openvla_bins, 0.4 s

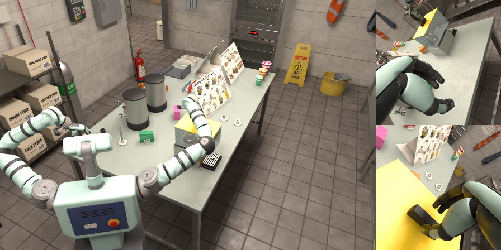R 57 -40 1646, 5 79 62, 48 -56 67, 32, tips 13 17 104, 18 61 105, 3 61 105. L -541 74 1390, 0 79 61, -87 30 -39, 30, tips 12 -18 104, 18 -61 105, 3 -61 105. Base. Camera 1314, 0 -79 -61

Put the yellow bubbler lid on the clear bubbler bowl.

86 132 84 129 100 108 102 128 128 128 128 128 128 128 128 128 128 128 128 128 128 128 95 128 128 128 128 128 128 128 128 128 128 128 128
